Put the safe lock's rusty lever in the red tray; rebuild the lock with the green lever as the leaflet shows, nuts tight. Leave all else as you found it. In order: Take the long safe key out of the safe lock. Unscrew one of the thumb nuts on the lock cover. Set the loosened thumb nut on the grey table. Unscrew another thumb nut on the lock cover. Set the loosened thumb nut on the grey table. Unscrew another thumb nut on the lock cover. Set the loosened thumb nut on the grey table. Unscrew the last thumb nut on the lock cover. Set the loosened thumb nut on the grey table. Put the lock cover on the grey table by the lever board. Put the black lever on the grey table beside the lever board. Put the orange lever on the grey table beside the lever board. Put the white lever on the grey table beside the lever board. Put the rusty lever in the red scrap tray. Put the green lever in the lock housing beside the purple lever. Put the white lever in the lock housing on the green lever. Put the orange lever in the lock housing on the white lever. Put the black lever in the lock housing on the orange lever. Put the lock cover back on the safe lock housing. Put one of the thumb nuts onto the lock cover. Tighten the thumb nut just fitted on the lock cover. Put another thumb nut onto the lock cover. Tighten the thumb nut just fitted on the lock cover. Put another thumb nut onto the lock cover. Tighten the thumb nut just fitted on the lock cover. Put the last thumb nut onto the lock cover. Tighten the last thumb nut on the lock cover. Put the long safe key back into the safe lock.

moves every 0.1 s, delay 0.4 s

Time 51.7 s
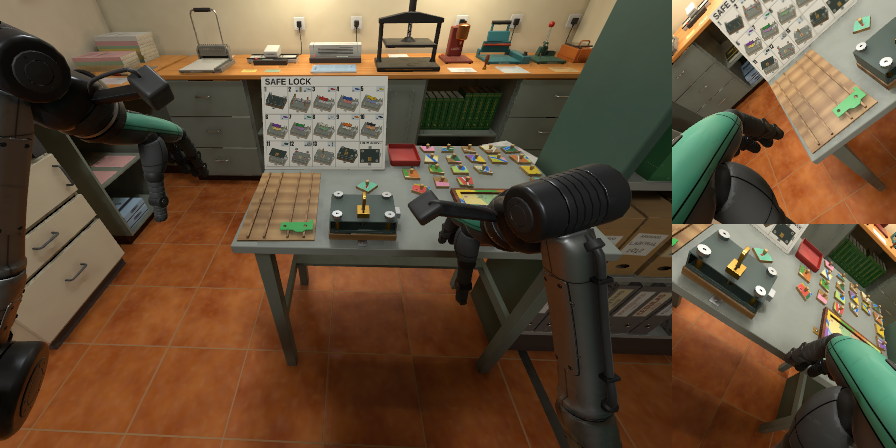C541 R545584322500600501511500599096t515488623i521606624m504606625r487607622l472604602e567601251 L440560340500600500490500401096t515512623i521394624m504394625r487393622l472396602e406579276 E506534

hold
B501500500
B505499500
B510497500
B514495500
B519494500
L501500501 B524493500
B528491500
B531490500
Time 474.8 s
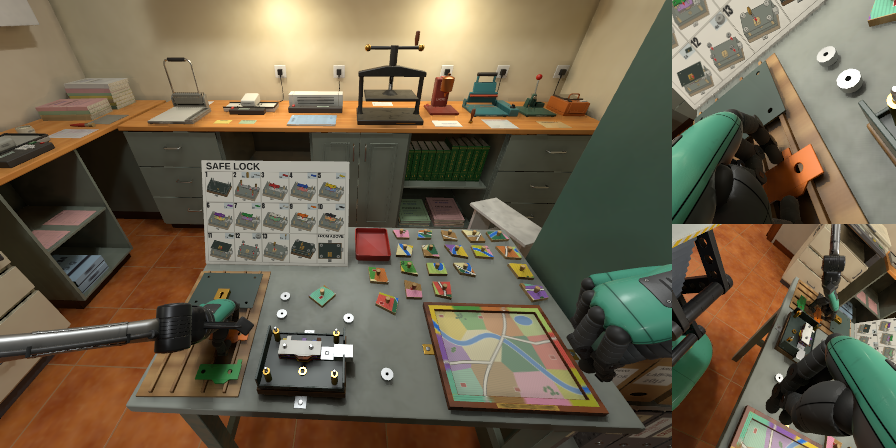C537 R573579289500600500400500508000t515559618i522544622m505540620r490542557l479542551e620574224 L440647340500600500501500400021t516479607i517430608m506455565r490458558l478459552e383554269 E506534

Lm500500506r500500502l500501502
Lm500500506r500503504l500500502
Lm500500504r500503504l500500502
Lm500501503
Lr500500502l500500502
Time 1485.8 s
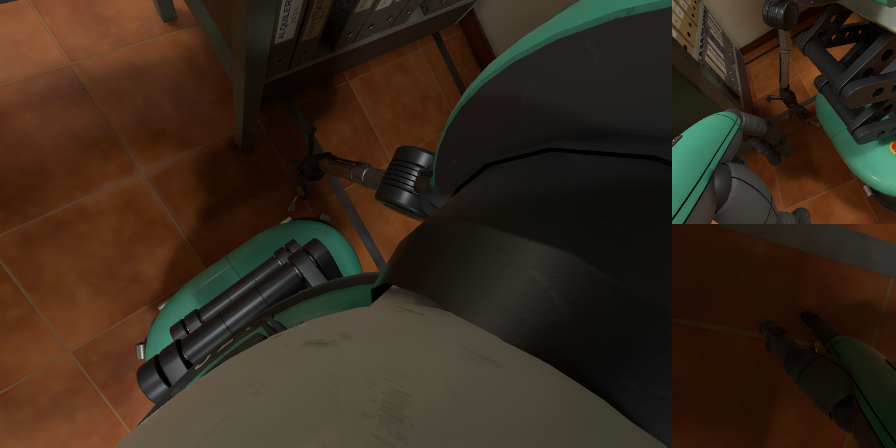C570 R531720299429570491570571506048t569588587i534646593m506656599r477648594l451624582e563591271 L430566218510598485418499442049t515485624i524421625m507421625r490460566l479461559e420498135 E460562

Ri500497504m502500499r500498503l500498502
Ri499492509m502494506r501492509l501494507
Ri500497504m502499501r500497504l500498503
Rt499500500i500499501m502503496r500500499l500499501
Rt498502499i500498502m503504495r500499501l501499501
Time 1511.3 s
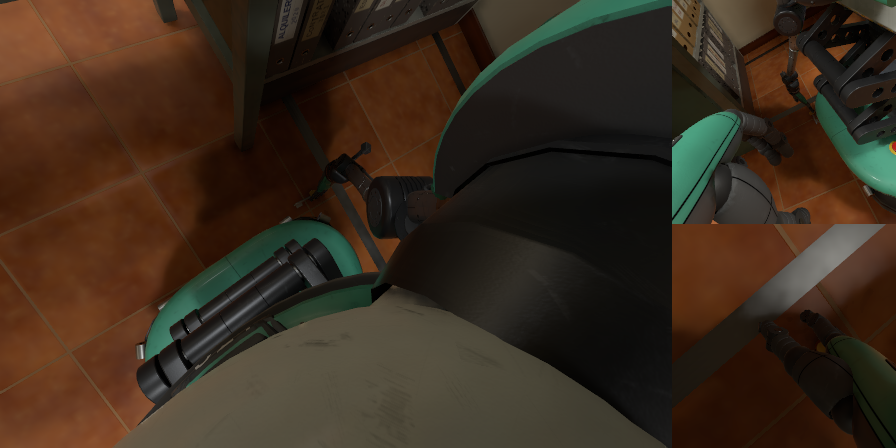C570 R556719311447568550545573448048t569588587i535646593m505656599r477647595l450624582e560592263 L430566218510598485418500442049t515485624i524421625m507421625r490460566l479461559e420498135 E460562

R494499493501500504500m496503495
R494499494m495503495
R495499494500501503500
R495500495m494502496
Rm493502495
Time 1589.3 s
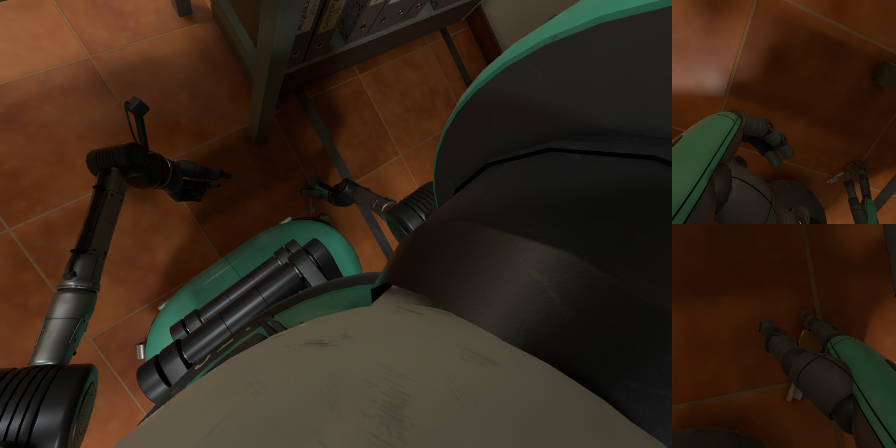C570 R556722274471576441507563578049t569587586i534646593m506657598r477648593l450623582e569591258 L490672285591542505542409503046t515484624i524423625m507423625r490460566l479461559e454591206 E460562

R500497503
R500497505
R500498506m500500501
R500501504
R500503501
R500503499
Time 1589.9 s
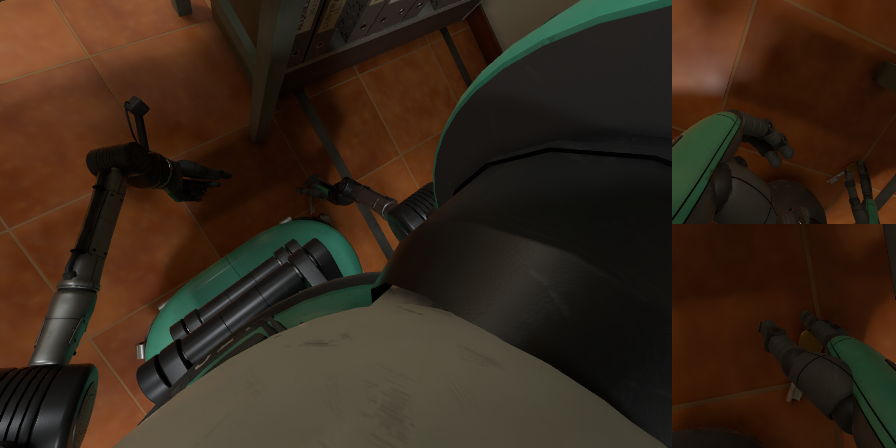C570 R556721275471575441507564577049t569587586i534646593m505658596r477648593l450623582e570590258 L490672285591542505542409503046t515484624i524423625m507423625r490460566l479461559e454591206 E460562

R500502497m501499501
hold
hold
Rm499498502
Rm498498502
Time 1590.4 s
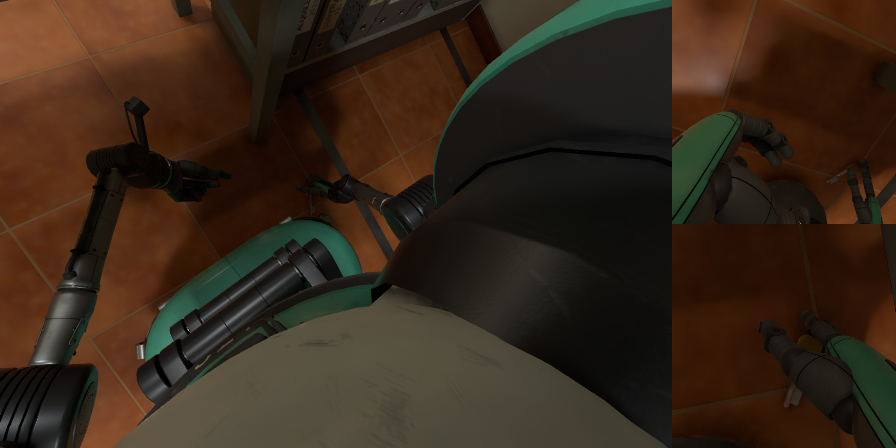C570 R556722276471576441507563577050t569587586i534646593m507658596r477648593l450623582e568591260 L490672285591542505542409503046t515484624i524423625m507423625r490460566l479461559e454591206 E460562

Rm498498503
R501500498
R503500497
R504500497m497498503
R504500498
R503500498m495497504
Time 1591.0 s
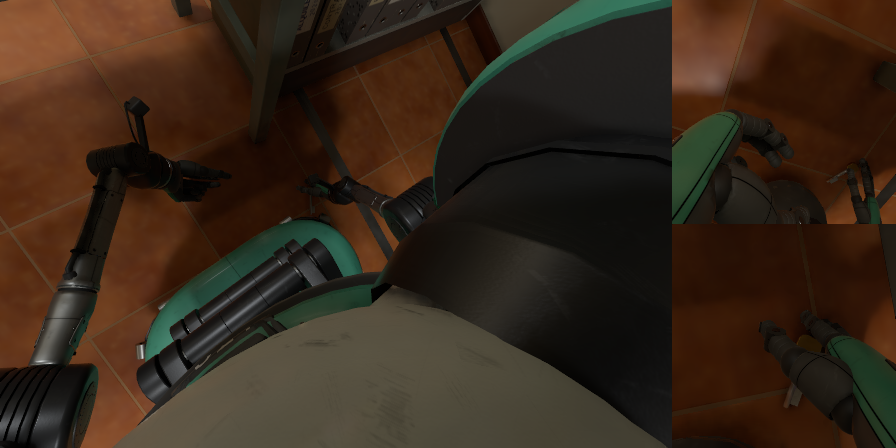C570 R556722276471577442508562578049t569587586i534646593m507658596r477648593l450623582e568591260 L490672285591542505542409503046t515484624i524423625m507423625r490460566l479461559e454591206 E460562

Rm493497504
hold
Rm492497504
R502500498m491497504
R504500497m490497504
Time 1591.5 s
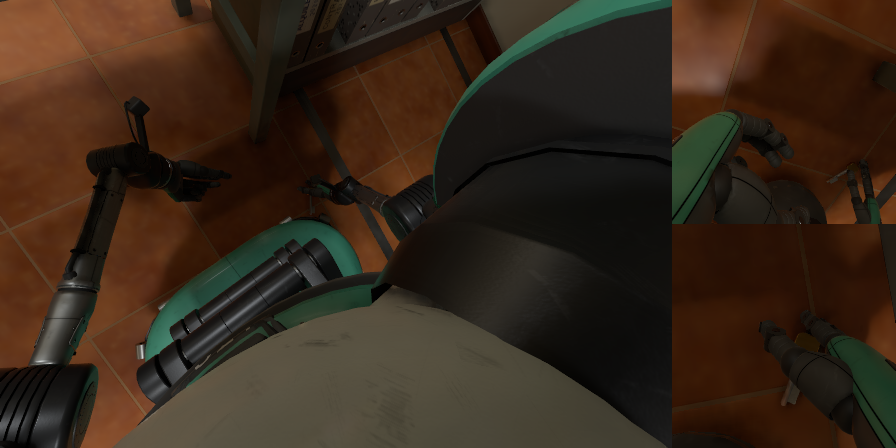C570 R557722276471576442507562578050t569587586i534646593m510658596r477648593l450623582e568591260 L490672285591542505542409503046t515484624i524423625m507423625r490460566l479461559e454591206 E460562

R505500497
R506500497m489496504
R507500496
Rm488496504
hold
Rm489496505
Rm489496505
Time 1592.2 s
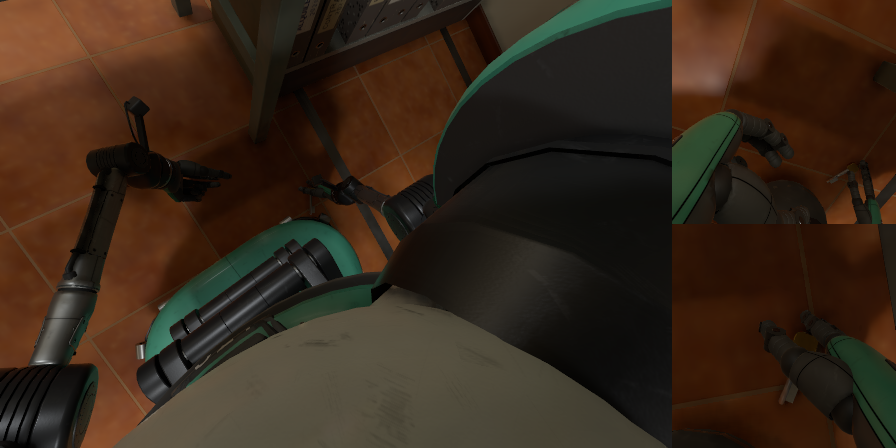C570 R558722276471576442506562578049t569587586i534646593m509657597r477648593l450623582e568591261 L490672285591542505542409503046t515484624i524423625m507423625r490460566l479461559e454591206 E460562

hold
R504501496m489496504
R506501496m489496504
R507501496m488496504
R508501496
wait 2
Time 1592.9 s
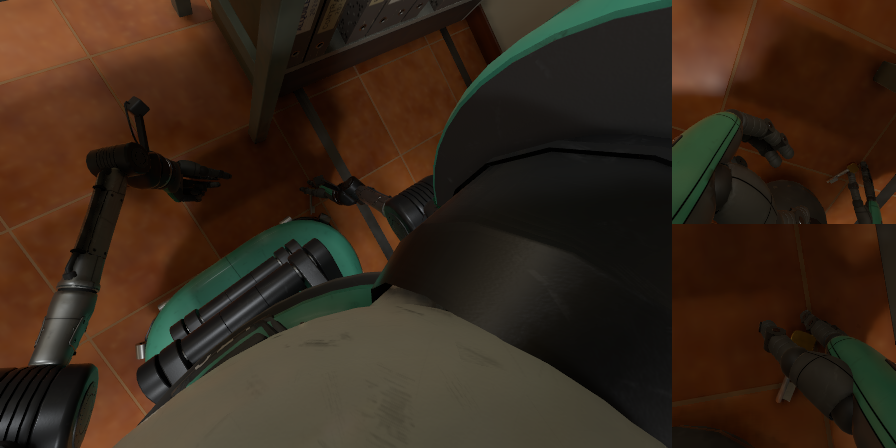C570 R559722275472576442505562578049t569587586i534646593m507657597r477648593l450623582e568591261 L490672285591542505542409503046t515484624i524423625m507423625r490460566l479461559e454591206 E460562

Rm487497504
hold
hold
R502499497
R501496498
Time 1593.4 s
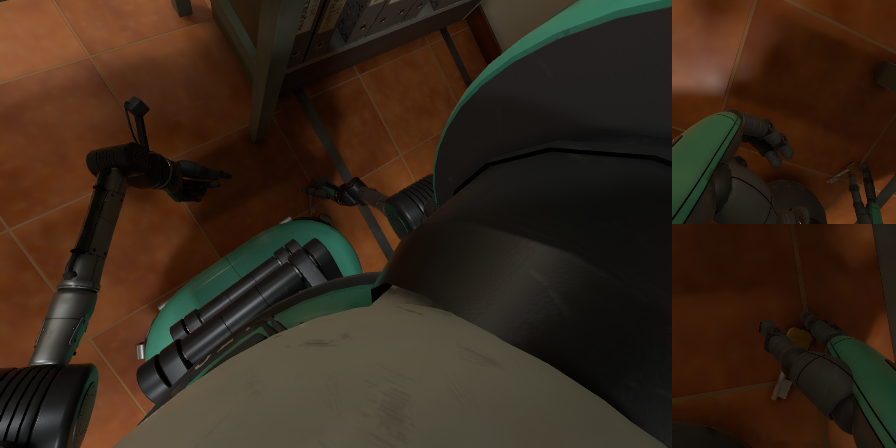C570 R560722275472576442505561579049t569587586i534646593m507657598r477648593l450623582e568591261 L490672285591542505542409503046t515484624i524423625m507423625r490460566l479461559e454591206 E460562

R501493498
R499490499
R499489499m504501499
R499490500m509503497
R500494500m510503497
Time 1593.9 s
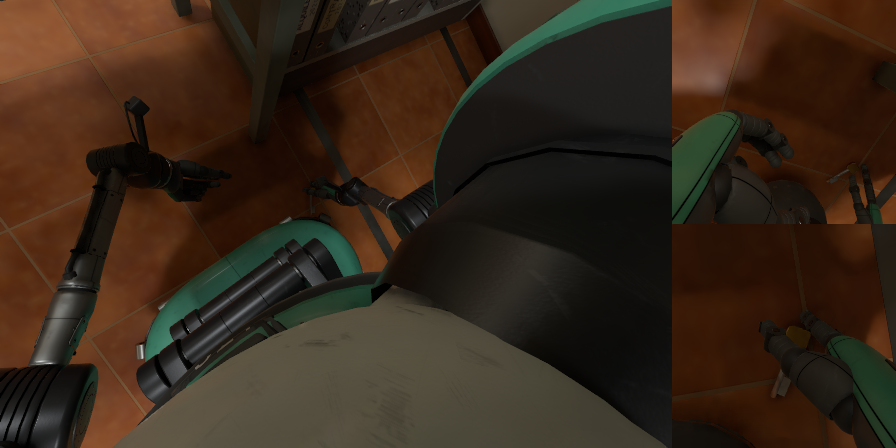C570 R561721274471576441506563577048t569587586i534646593m495654601r477648593l450623582e571590257 L490672285591542505542409503046t515484624i524423625m507423625r490460566l479461559e454591206 E460562

Rm507502498
hold
hold
Rt500501500i499500500
Rt498505497i498500500r500500501
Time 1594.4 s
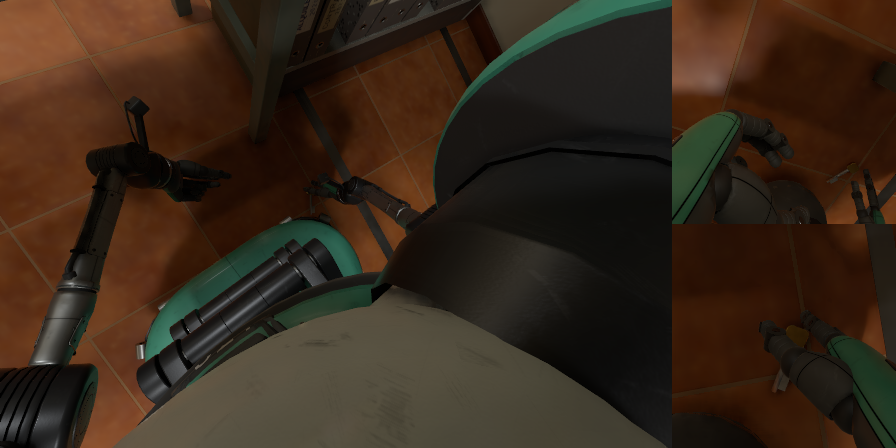C570 R560717274471575440507564577049t569587586i534646593m505657598r477648593l450623582e576588253 L490672285591542505542409503046t515484624i524423625m507423625r490460566l479461559e454591206 E460562

Rt497508493i495500500m499499501r502499502l502500501
Rt489514490i494501499r504498503l505500502
Ri495499501m499498502r504500501l507500503
Rt491507496m499497503r503500500l507499503
Rt495503499r502498502l505499502
Ri500499500
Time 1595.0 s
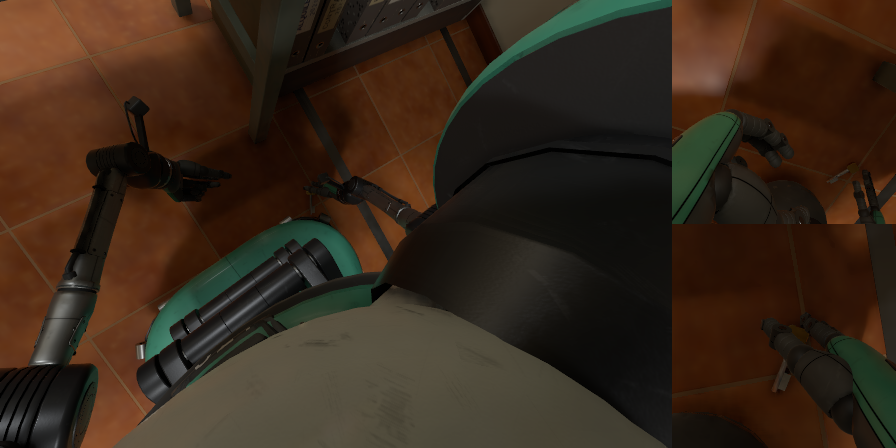C570 R560717274471575440507564576042t567594581i530644596m505656599r478647594l452624582e576588253 L490672285591542505542409503046t515484624i524423625m507423625r490460566l479461559e454591206 E460562

Ri500499500r500499500
Rt499501499i500503496r500499500 B496503500
Rr500499500 B487509500
Rt501500499r500504495 L500499499 B478515500
B475517500
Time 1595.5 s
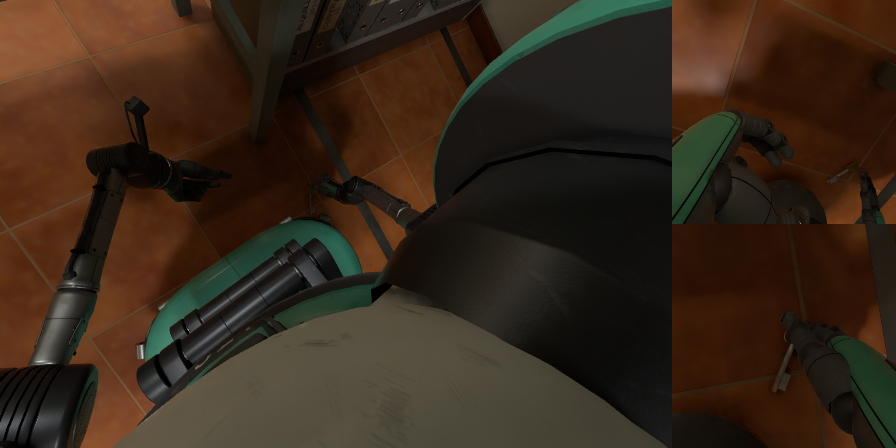C570 R560717274471575440507564576028t556603575i526639602m504653602r483642601l460623585e576588253 L490672285591542505542409503046t515484624i524423625m507423625r490460566l479461559e454591206 E460562

Rt499500500 B482512500
Rt499500500r499504495
hold
hold
hold
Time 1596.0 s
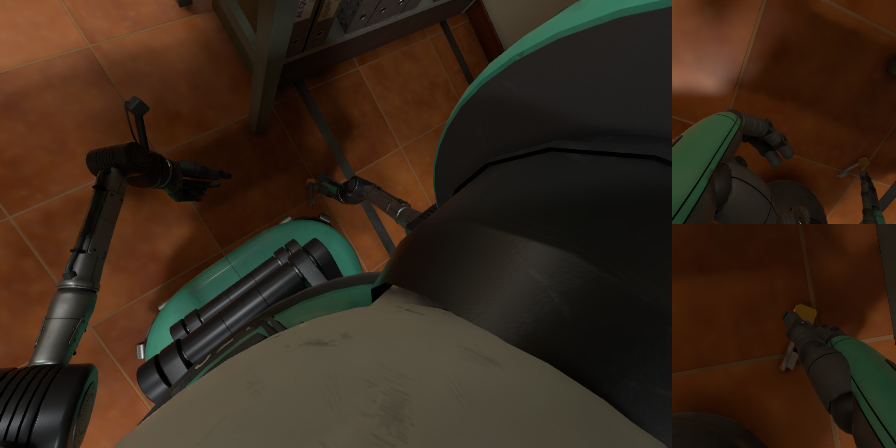C570 R560717275471575440507564577028t557604574i526640601m504653602r483641602l460623585e576588253 L490672285591542505542409503046t515484624i524423625m507423625r490460566l479461559e454591206 E460562

Rr500499500
Rr500503496
hold
hold
R497500501500504501500
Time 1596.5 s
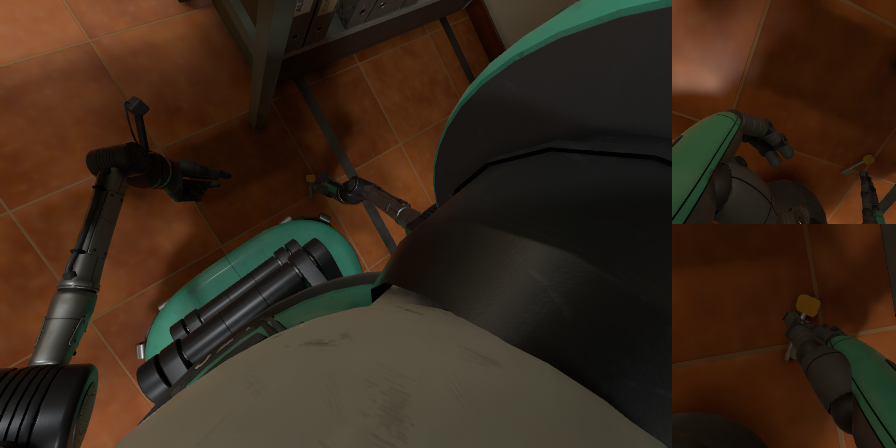C570 R560717275471575440507564577028t555604574i526640601m504653602r483642601l460623585e576588253 L490672285591542505542409503046t515484624i524423625m507423625r490460566l479461559e454591206 E460562

R494501502500509501500
R492501503500512502500r500499500
R492500503501512502500r500503496
R491500504501513502500
R491500504500514502500
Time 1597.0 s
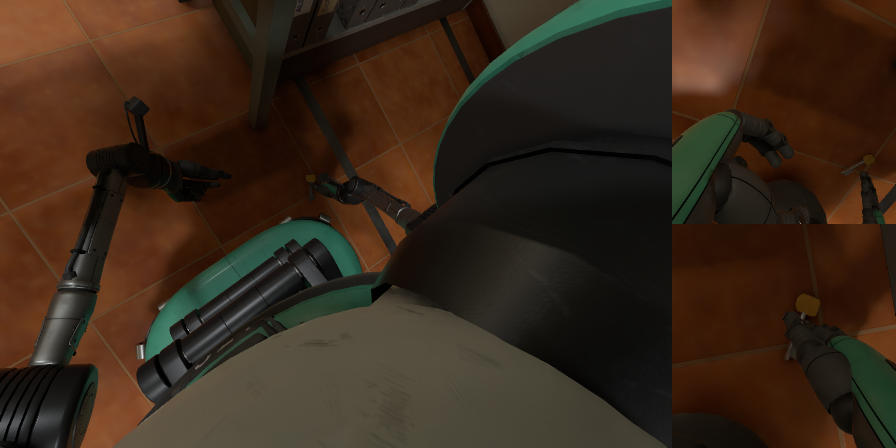C570 R559717275468574441510564576028t555604574i526640601m504653602r483642601l460623585e575588252 L490672285591542505542409503046t515484624i524423625m507423625r490460566l479461559e454591206 E460562

R491499505500515503500
R491499505500515503500
R491500506500516503500
R491500507501516502500
R491500507501516502500
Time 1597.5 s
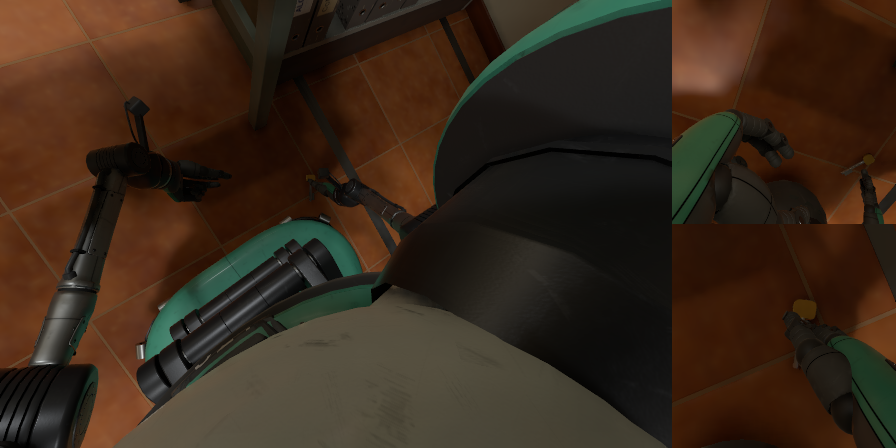C570 R554717277452573451525565572028t555604574i526640601m504653602r483642601l460623585e573589250 L490672285591542505542409503046t515484624i524423625m507423625r490460566l479461559e454591206 E460562

R491499508500516503500
R492499509500517503500
R492499508500517503500
R493499509501516503500
R494500509501515502500
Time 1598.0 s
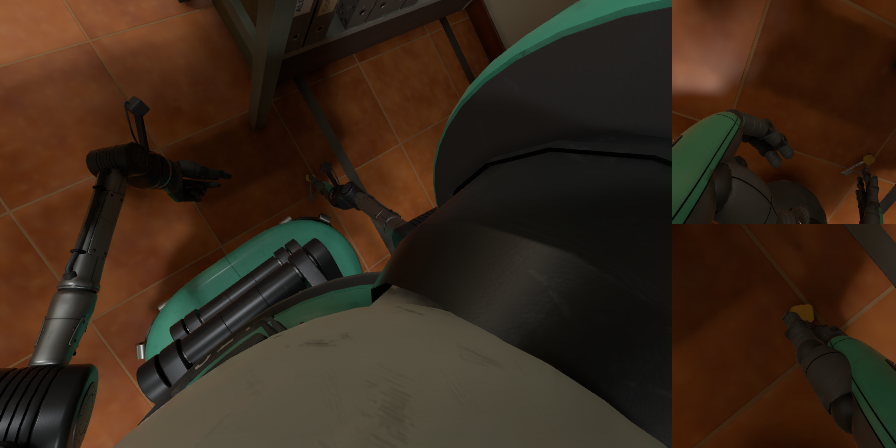C570 R549717282437571468542566563028t555604574i526640601m504653602r483642601l460623585e570590249 L490672285591542505542409503046t515484624i524423625m507423625r490460566l479461559e454591206 E460562

R495500509500515502500
R495499509500514502500
R495499509500513503500
R496499509501513502500r500499500
R496499508501512502500r499503496
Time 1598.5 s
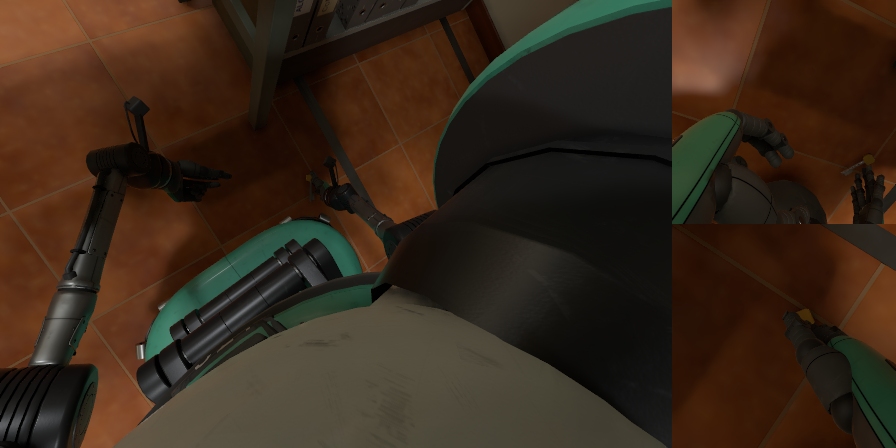C570 R545717287427567489555568549028t555604574i526640601m504653602r483642601l460623585e566591247 L490672285591542505542409503046t515484624i524423625m507423625r490460566l479461559e454591206 E460562

R497499506500510502500
R499499504500506501500
hold
R500500500500501500500r500503496
hold
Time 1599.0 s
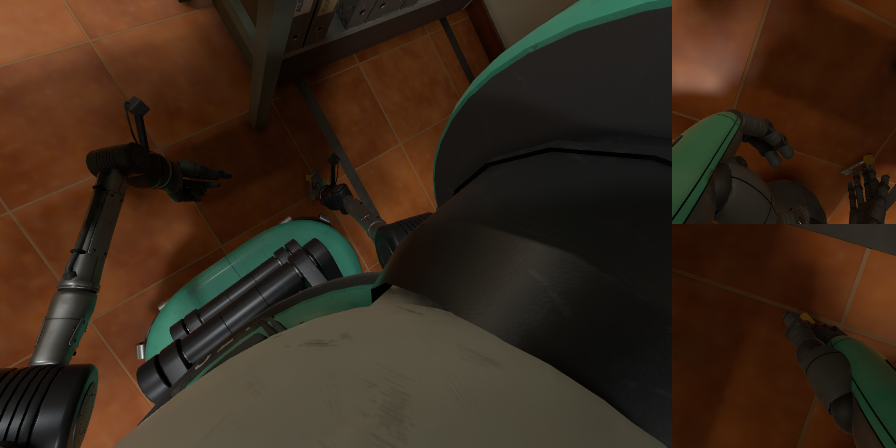C570 R542716292423564507562570535028t555604574i526640601m504653602r483641603l460623585e563591247 L490672285591542505542409503046t515484624i524423625m507423625r490460566l479461559e454591206 E460562

R500500500500499500500
R501500499500497500500
R502502497500495500500
R503503497500494500500
R502503498500494500500
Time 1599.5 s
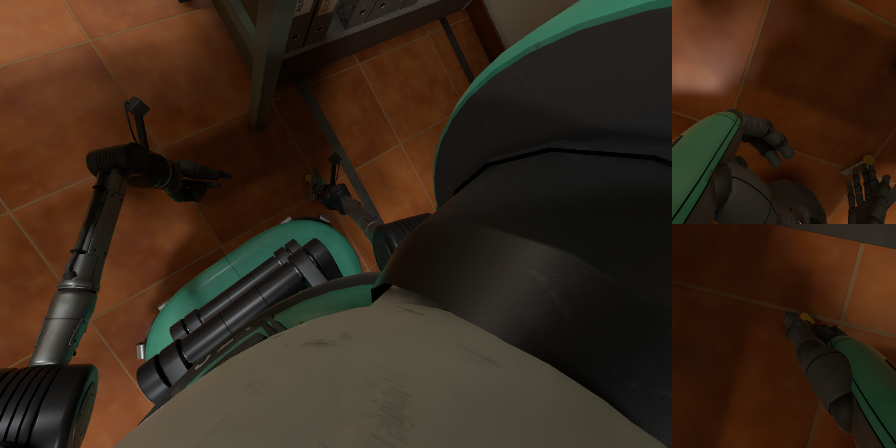C570 R542716293424564510563571532028t555604574i526641601m504653602r483642601l460623585e562591247 L490672285591542505542409503046t515484624i524423625m507423625r490460566l479461559e454591206 E460562

R500503498500496500500
R499502498
hold
R499500499
hold
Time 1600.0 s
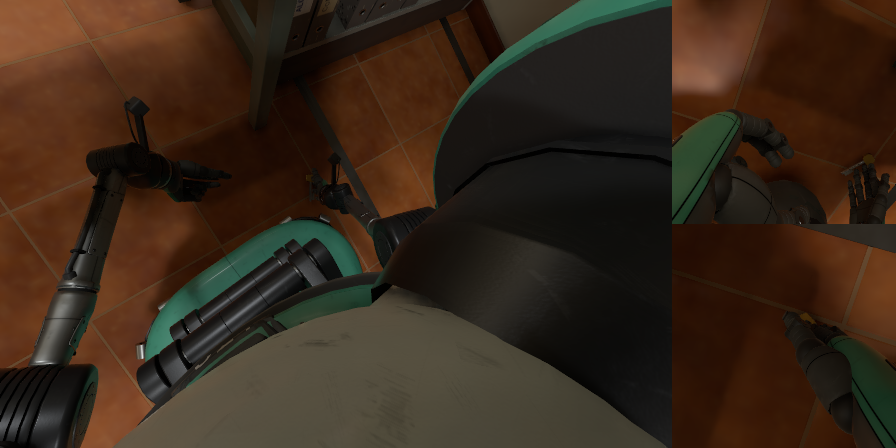C570 R543717292423564503560571538028t555604574i526641601m504653602r483642601l460623585e562592250 L490672285591542505542409503046t515484624i524423625m507423625r490460566l479461559e454591206 E460562

R500501500
R500502500
R500502500
hold
Rm499502498
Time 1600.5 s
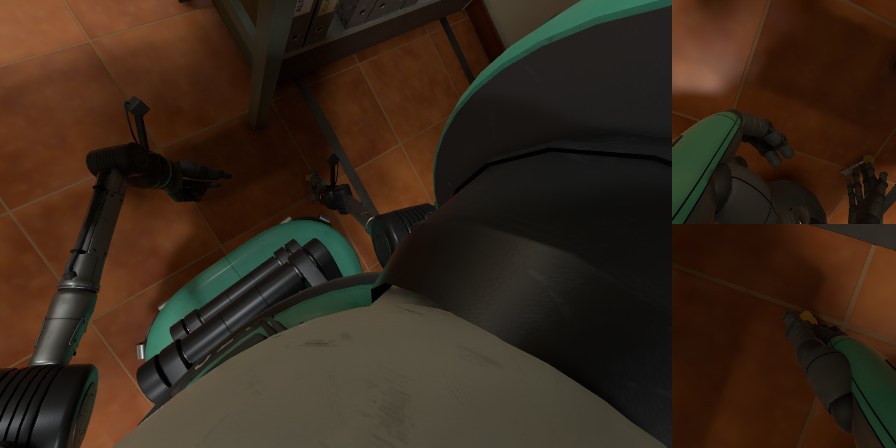C570 R542718291423564503560571538028t555604574i526641601m504653602r483642601l460623585e562592251 L490672285591542505542409503046t515484624i524423625m507423625r490460566l479461559e454591206 E460562

Rm498503497
R498499500m498504496
Ri500499500m498505495
R498498502499502505500i500503496m497505495
R497498504499505505500
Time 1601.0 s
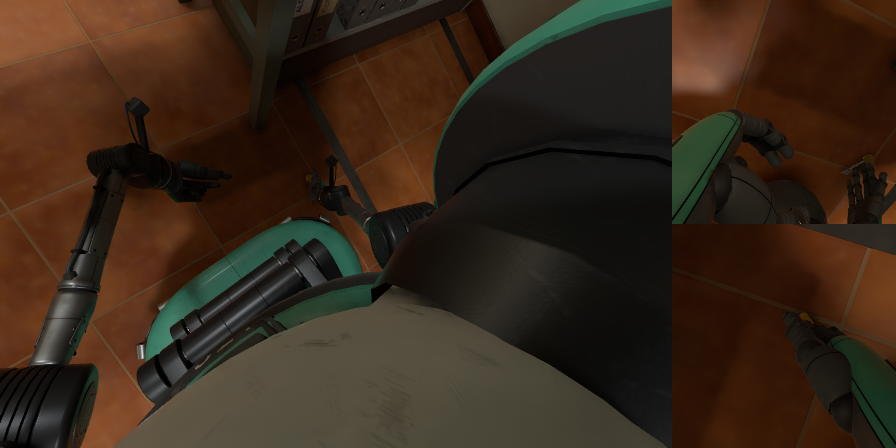C570 R543719292425567504563568539027t555604574i526641601m506650605r483642601l460623585e561592252 L490672285591542505542409503046t515484624i524423625m507423625r490460566l479461559e454591206 E460562

R497498505498506505500m496505494
R497498505498505505500i501503496
R497498504499503505500m496505494
Ri500499500m496506493
R499498501i500503496m495506493
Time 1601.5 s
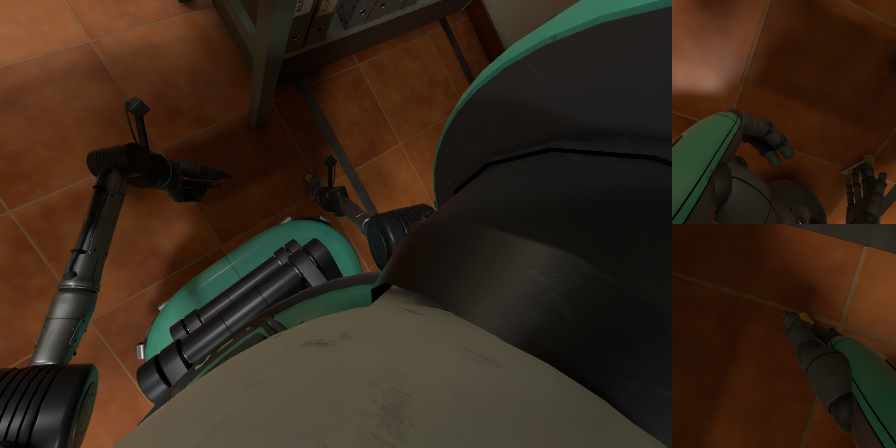C570 R542719292426567509565567535027t555604574i526640601m506651605r483642601l460623585e560592251 L490672285591542505542409503046t515484624i524423625m507423625r490460566l479461559e454591206 E460562

Rr500499500
Ri501504495m499501499r500503496
Rt502499501i502503496m499501498
Rt507496502i504504495m499502497r498505494l499500500
Rt509492506i506505493m499504494r497505493l497501499
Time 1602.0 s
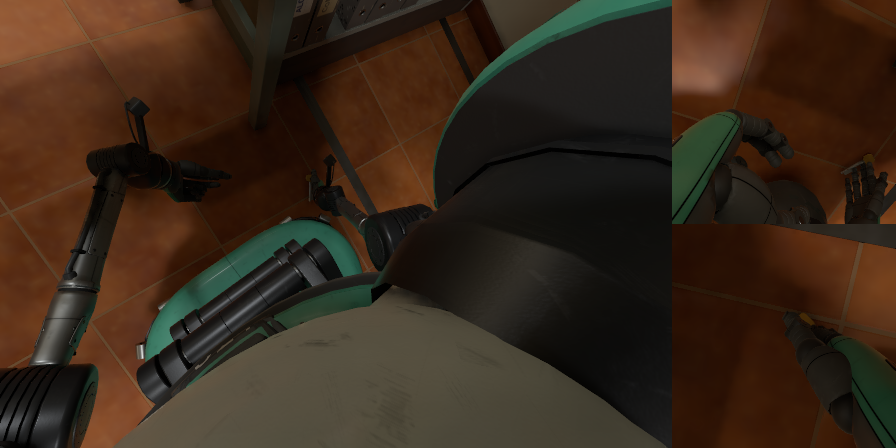C570 R541719294426567512566567533027t555604574i526639602m505652604r483642601l460623585e559592251 L490672285591542505542409503046t515484624i524423625m507423625r490460566l479461559e454591206 E460562

Rt507490509i506505493m499506492r495506493l493501498
R499498501t505492507i504504494r495505493l492501497
Rt505494504l494500498
Rt503496502m499506491
Rt502498501m499507490
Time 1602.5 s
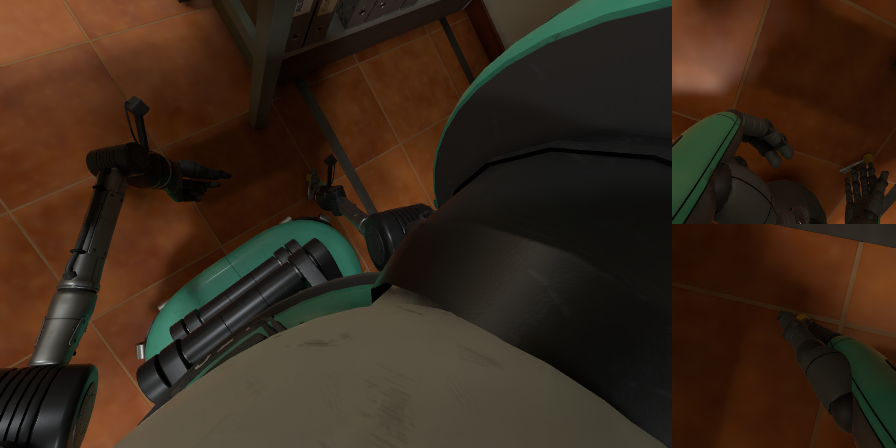C570 R541719293426566512566568532034t563598579i531642598m506651605r481643600l458624584e560592251 L490672285591542505542409503046t515484624i524423625m507423625r490460566l479461559e454591206 E460562

Rt501497502m499508489r499501498
R501496501499499503500m499508488r499501498
R501493501m499508487
R500490502m499505492r500501500
R500488501500500502500i500500499m500498503r500497504l501498503
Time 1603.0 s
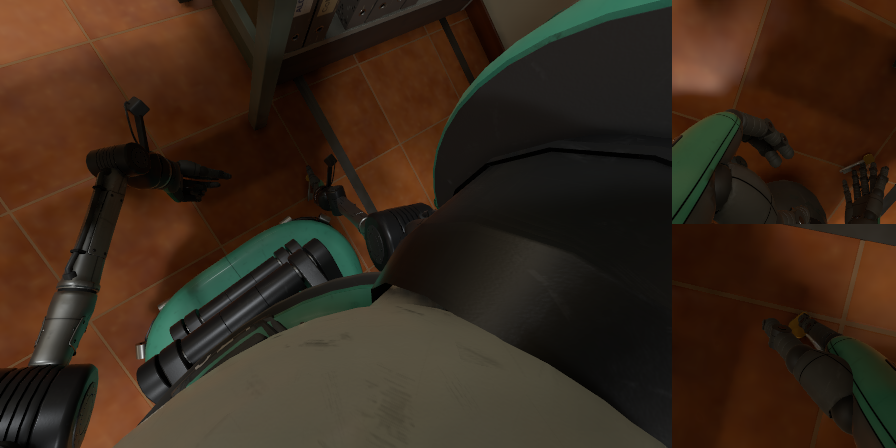C570 R541719293425566512565569532043t568590585i534644597m506653603r478647594l451624582e559592251 L490672285591542505542409503046t515484624i524423625m507423625r490460566l479461559e454591206 E460562

R500491501501502500500i501502497m500498502l500499501
R501496501501503499500t499501500i500501499m500497504r501496506l500498502e504498493
R502499501501503498500t497502499i500499501m500495505r501493508l501496504e502499497
R503499502501503498500t496502499i499495505m500493508r502489511l502493508e501499498
Rt497502499i499493507m500493507r501490510l503491509e506499501
